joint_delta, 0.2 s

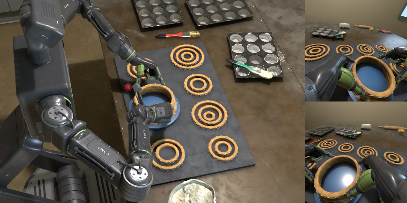R joints 81 54 -101 133 30 -49 112, 414 -61 883, 1 57 -82, 100 0 1, 67, tips 12 -10 123, 13 101 125, 6 44 67, -10 42 59, -22 41 54. L joints 60 61 -83 131 28 -38 107, 414 70 880, 1 -72 -69, -100 -1 -1, 67, tips 12 10 123, 13 -101 125, 6 -44 66, -10 -42 59, -22 -40 54. Torso joints 364. Base. Camera 131 -1134 2288, 15 62 -77, 97 -23 0

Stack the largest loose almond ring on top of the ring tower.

R499495501500500500503486t505505502i501501500m500500501r500499502l501499502 L500497500501499501501485t503493502i502502501m500500500r500500500l500499501 B500500500
